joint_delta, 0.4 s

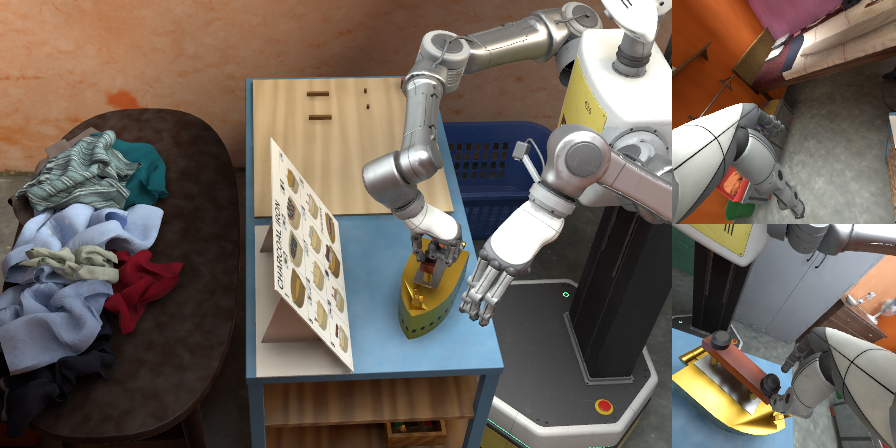R joints 105 -2 -73 56 136 -87 -85, 467 275 176, -1 0 -100, -95 30 1, 22, tips 14 24 134, 16 78 135, 7 47 80, -11 43 71. L joints 53 117 -23 109 92 -91 57, 460 603 467, 0 0 -100, -77 -64 0, 104, tips 9 10 133, 25 -112 135, 7 -113 135, -11 -113 131. Torso joints 630. Base. Camera 797 1433 1446, -8 -70 -71, -100 8 3

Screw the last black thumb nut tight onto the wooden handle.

R496529494564500531526499t500501500i500500500m500500500r500500499 L500500500502500500502500 B500500500
